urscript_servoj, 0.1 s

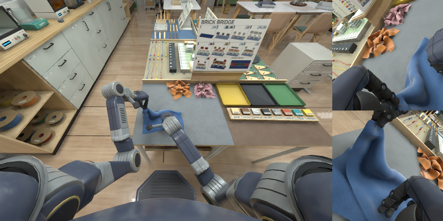R joints -42 9 6 98 -19 -72 28, 442 8 16, 3 1 -100, 99 15 3, 20, tips 15 19 124, 24 54 126, 7 54 126, -10 40 66, -21 39 60. L joints -19 29 26 97 15 -98 -43, 511 133 113, 0 0 -100, -75 66 0, 0, tips 14 -43 124, 26 -47 125, 6 -50 125, -10 -43 56, -22 -42 51. Torso joints 533. Base. Head 0 54. Camera 105 0 645, 58 0 -81, 0 -100 0
servoj([-0.7345, 0.1496, 0.0967, 1.7135, -0.3253, -1.2564, 0.4887]) # right
rq_move(202) # right
set_thumb([0.015, 0.019, 0.124]) # right
set_index([0.024, 0.054, 0.126]) # right
set_middle([0.007, 0.054, 0.126]) # right
set_ring([-0.010, 0.040, 0.066]) # right
set_little([-0.021, 0.039, 0.060]) # right
servoj([-0.3232, 0.5029, 0.4501, 1.6985, 0.2548, -1.7020, -0.7530]) # left
rq_move(255) # left
set_thumb([0.014, -0.043, 0.124]) # left
set_index([0.026, -0.047, 0.125]) # left
set_middle([0.006, -0.050, 0.125]) # left
set_ring([-0.010, -0.043, 0.056]) # left
set_little([-0.022, -0.042, 0.051]) # left
set_torso([0.533])
set_base([0.000, 0.000, 0.0000])
set_head([0.0013, 0.9492])

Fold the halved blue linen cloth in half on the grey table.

servoj([-0.7359, 0.1401, 0.0955, 1.7059, -0.3303, -1.2423, 0.4958]) # right
rq_move(219) # right
set_thumb([0.016, 0.019, 0.124]) # right
set_index([0.024, 0.047, 0.124]) # right
set_middle([0.007, 0.048, 0.125]) # right
servoj([-0.3224, 0.5046, 0.4499, 1.6967, 0.2547, -1.7028, -0.7536]) # left
set_thumb([0.019, -0.072, 0.110]) # left
set_index([0.020, -0.036, 0.120]) # left
set_middle([0.005, -0.037, 0.118]) # left
set_ring([-0.010, -0.042, 0.056]) # left
set_little([-0.021, -0.042, 0.051]) # left
